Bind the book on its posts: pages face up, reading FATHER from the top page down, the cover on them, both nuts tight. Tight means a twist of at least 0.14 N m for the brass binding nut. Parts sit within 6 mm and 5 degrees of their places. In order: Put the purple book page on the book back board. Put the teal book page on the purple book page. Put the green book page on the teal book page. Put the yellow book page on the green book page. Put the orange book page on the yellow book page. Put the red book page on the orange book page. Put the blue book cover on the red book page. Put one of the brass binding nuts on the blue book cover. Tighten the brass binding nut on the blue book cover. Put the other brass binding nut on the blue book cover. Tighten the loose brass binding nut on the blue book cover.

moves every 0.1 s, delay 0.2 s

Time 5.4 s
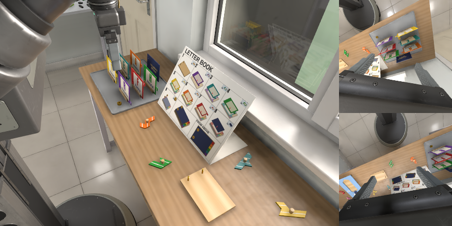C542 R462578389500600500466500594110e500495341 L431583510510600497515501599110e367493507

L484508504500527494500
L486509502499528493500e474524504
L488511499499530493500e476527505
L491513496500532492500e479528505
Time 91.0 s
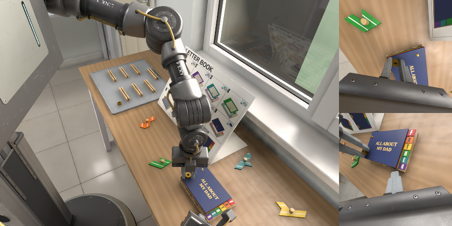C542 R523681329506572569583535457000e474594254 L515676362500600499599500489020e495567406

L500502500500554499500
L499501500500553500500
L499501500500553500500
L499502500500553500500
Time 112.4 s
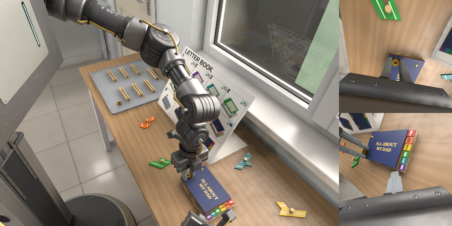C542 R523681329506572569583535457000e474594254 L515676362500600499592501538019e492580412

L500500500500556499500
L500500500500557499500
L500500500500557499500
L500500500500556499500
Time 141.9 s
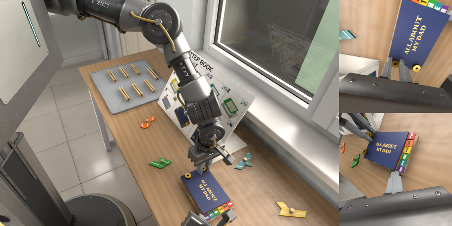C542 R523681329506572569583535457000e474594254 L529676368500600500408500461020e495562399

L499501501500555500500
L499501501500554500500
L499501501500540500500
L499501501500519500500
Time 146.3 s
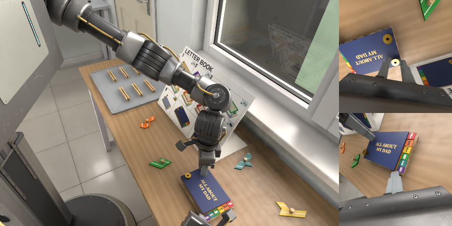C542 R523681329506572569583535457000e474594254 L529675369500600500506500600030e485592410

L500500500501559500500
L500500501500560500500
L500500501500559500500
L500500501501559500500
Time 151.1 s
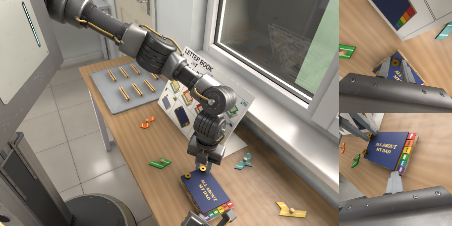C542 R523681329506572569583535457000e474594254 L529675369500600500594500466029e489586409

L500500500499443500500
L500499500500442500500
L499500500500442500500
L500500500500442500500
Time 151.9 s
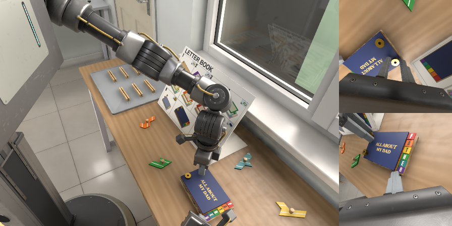C542 R523681329506572569583535457000e474594254 L529675368500600500529500596029e485593410

L500500500500486500500
hold
hold
hold
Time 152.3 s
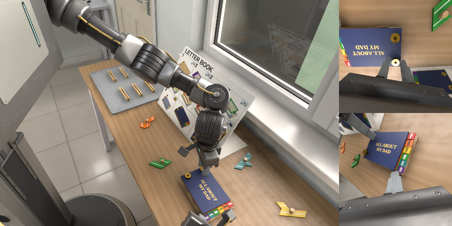C542 R523681329506572569583535457000e474594254 L529675368500600500477500597029e484595410

L500500501500522500480
L500500501500544500500
L500500500500556500500
L500500500500557500500
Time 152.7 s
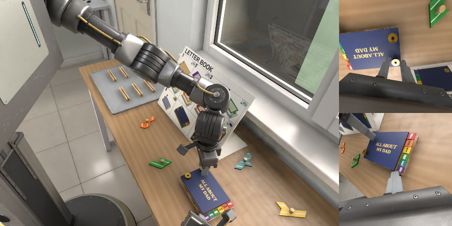C542 R523681329506572569583535457000e474594254 L529675369500600500496500600029e484594410

L500500500500557500500
L500500500500557500500
L500500500500557500500
L500500501501557500500
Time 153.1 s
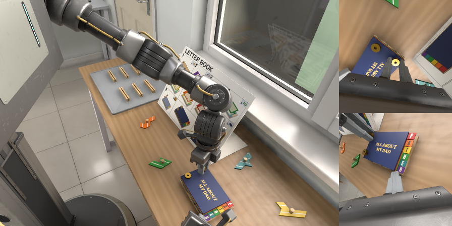C542 R523681329506572569583535457000e474594254 L529675368500600499569500573020e486591410

L500500501501557500500
L500500501501557500500
L500500501500557500500
L500500501500557500500
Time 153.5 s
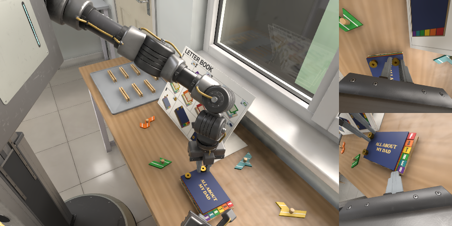C542 R523681329506572569583535457000e474594254 L528675368500600500600500501020e488588409

L500500500500557500500
L500500500501557500500e504488497
L501500500501557499500
L501500500500557499500
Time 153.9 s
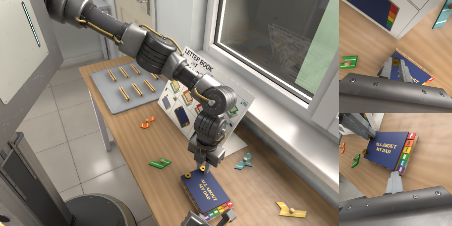C542 R523681329506572569583535457000e474594254 L528675368499600500571500429020e489585409

L501500500500557500500
L501500500500555500500
L500500500500542500500
L500500500500529500500
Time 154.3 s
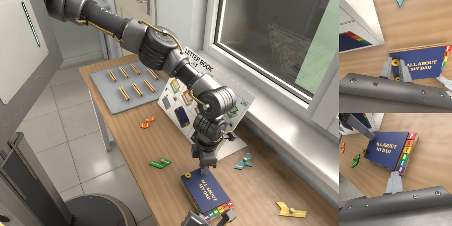C542 R523681329506572569583535457000e474594254 L529675369500600500499500400020e491581408

L500500500500521500500
L500500500500519500500
L500500500500519500500
L500500500500518500500
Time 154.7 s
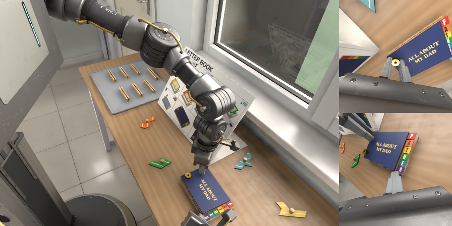C542 R523681329506572569583535457000e474594254 L529676369500600500459500409020e492579408

L500500500500518500500
L500500500500519500500
L500500500500519500500
L500500499500519500500
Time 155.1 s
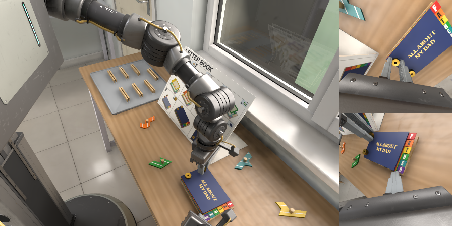C542 R523681329506572569583535457000e474594254 L529676369500600500436500423020e492577408

L500500499500519500500
L500500499500521500500
L500500499500533500500
L499500499500547500500
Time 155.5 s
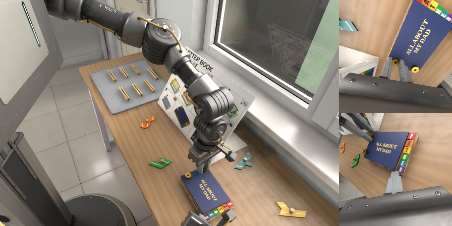C542 R523681329506572569583535457000e474594254 L529676369500600500418500443020e493576407

L499500499500555500500
L499500499500553500500
L499500499500535500500
L499500499500514500500
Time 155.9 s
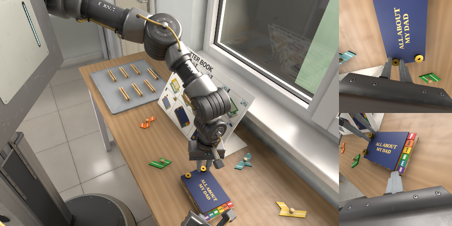C542 R523681329506572569583535457000e474594254 L529676369500600500400500504020e494572407

hold
hold
L500500499500477499515
L500500499500455499509
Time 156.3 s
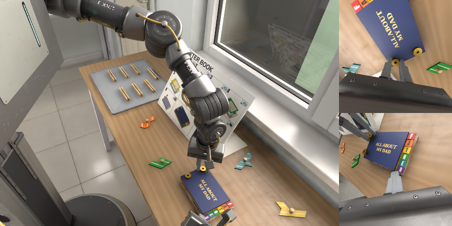C542 R523681329506572569583535457000e474594254 L529676369500600500403500526020e494570406

L500500499500443500500
L500500500500441500500
L500500501500441500500
L500500501500442500500
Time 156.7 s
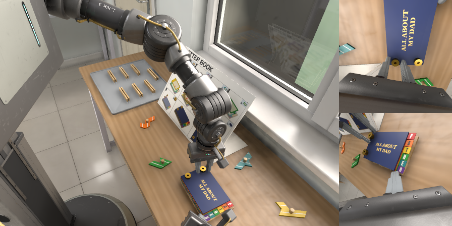C542 R523681329506572569583535457000e474594254 L529675368500600500405500468029e494573406

L500500501500443500500
L500500501500443499500
L500500501500443499500
L500500500500442500500
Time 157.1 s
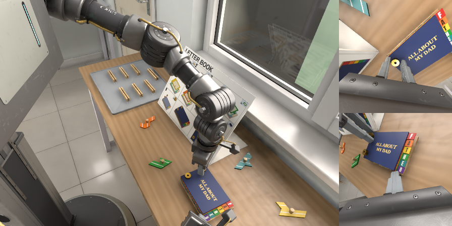C542 R523681329506572569583535457000e474594254 L529675368500600500459500409029e492578407

L500500500500442500500
L500500499500443500500
L500500500500443500500
L500500500500443500500
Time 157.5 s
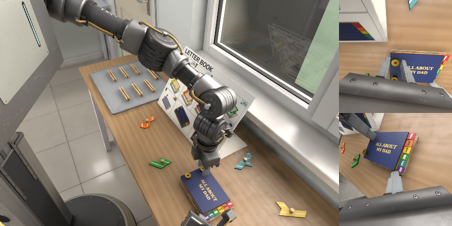C542 R523681329506572569583535457000e474594254 L528675369500600501537501407029e491582408

L499500500500443500500
L500500500500443500500
L500500501500442500500
L500500500500443500500
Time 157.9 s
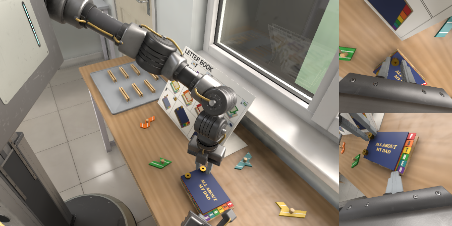C542 R523681329506572569583535457000e474594254 L529675368500600500593501462029e489585408

L500500500500443500500
L500500500500443499500
L500500500500443499500
L500500501500443500500
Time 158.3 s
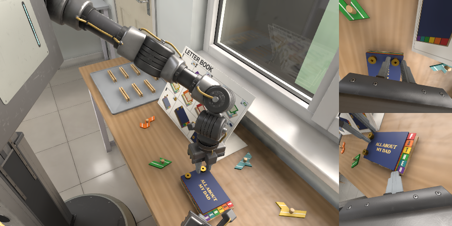C542 R523681329506572569583535457000e474594254 L529675368499600500591500541029e488588408

L500500500499442500500
L499500500499442500500
L500500500500443500500
L500500500500446500500
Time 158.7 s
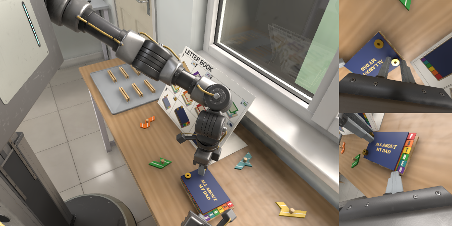C542 R523681329506572569583535457000e474594254 L529675368500600500534500594029e486592409

L500500500500465500500
L500501501500486500500
L500500500
hold
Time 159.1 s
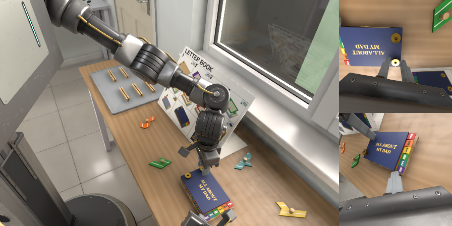C542 R523681329506572569583535457000e474594254 L528675369500600500474500597029e484595410

hold
L500500500500522499480
L500500500500545499500
L501499500500557500500
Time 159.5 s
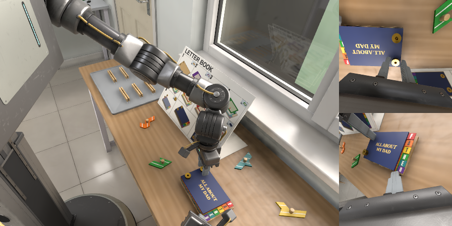C542 R523681329506572569583535457000e474594254 L528676368500600500476500597029e484595410

L500500500500557500500
L500500500500557500500
L500500500500558500500
L500500500500557500500
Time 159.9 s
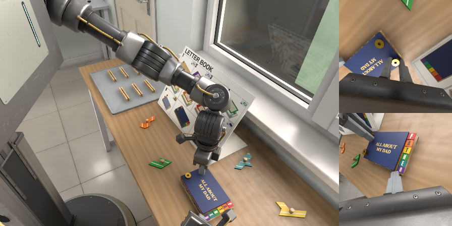C542 R523681329506572569583535457000e474594254 L529676368501600499550500587020e485593410

L500500500500557500500
L500500500500557499500
L500500500500557499500
L500500500501557499500e505489498
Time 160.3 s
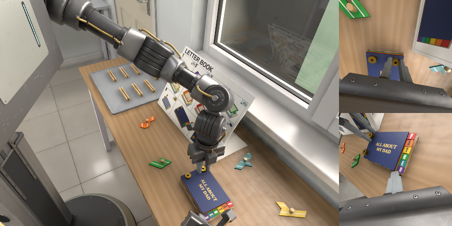C542 R523681329506572569583535457000e474594254 L528676368500600499597501524020e487589410

L500500500501557499500
L500500500500557499500
L500500500500557500500
L500500500500557499500
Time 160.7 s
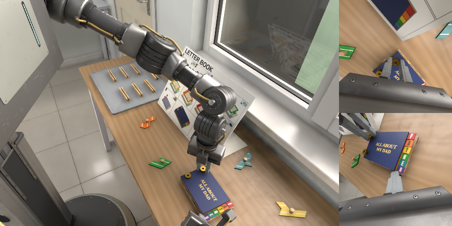C542 R523681329506572569583535457000e474594254 L528676368500600499585500447020e489585409

L500500500500555499500
L500500500500543500500
L500500500500529500500
L500500500500521500500
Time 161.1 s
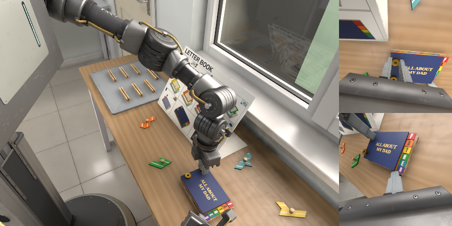C542 R523681329506572569583535457000e474594254 L528676369499600499524500403020e491582409

L500500500500519500500
L500500500500518500500
L500500500500521500500
L500500500500533500500
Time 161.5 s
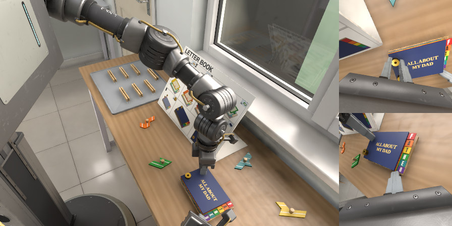C542 R523681329506572569583535457000e474594254 L528676369499600500493500400020e491581408

L500500500500547499500
L500500500500556499500
L500500500500557500500
L500500500500557500500
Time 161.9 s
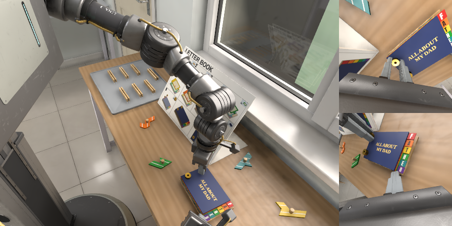C542 R523681329506572569583535457000e474594254 L528676369500600500444500417020e492578408

L500500500500554500500
L500500500500543500500
L500500500500529500500
L500500500500521500500
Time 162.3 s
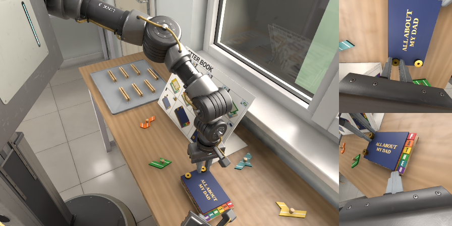C542 R523681329506572569583535457000e474594254 L529676369500600500402500479020e493574407

L500500500500518500500
L500500500500518500500
L500500500500517500500
L499500500500512500500
